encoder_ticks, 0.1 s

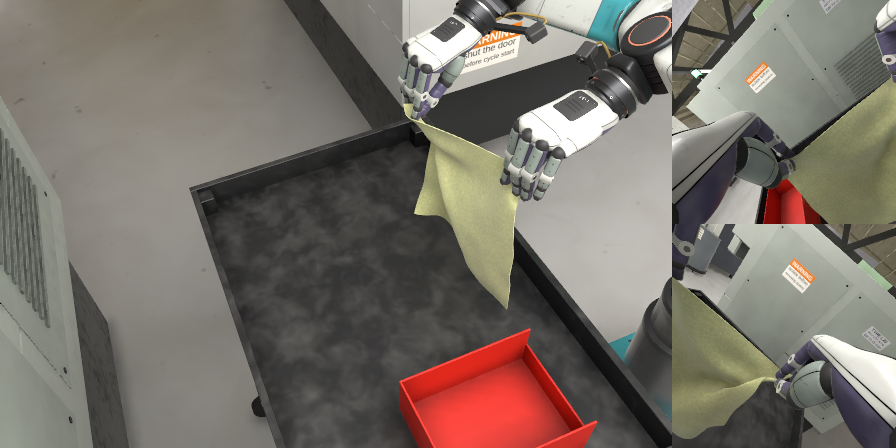R joints 75 71 -35 131 67 -79 43, 496 -246 1091, 32 6 -94, 93 19 33, 0, tips 17 50 120, 21 63 123, 5 44 121, -13 49 119, -28 51 106. L joints 138 18 -98 124 68 -92 109, 470 -39 1113, 40 3 -92, -91 -6 -40, 0, tips 15 -43 123, 22 -53 121, 3 -47 123, -12 -48 119, -28 -50 106. Torso joints 303. Camera 853 438 1698, -19 -64 -74, -93 36 -8
2899,2857,1649,3541,2816,1146,2532,0,17,50,120,21,63,123,5,44,121,-13,49,119,-28,51,106,3620,2252,929,3458,2819,997,3293,0,15,-43,123,22,-53,121,3,-47,123,-12,-48,119,-28,-50,106,303

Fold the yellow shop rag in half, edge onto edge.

2896,2859,1653,3539,2830,1146,2551,0,17,54,118,21,57,122,4,44,121,-13,49,119,-28,51,107,3624,2253,930,3448,2822,1004,3259,0,18,-65,111,20,-42,116,5,-42,120,-12,-48,119,-28,-50,106,303
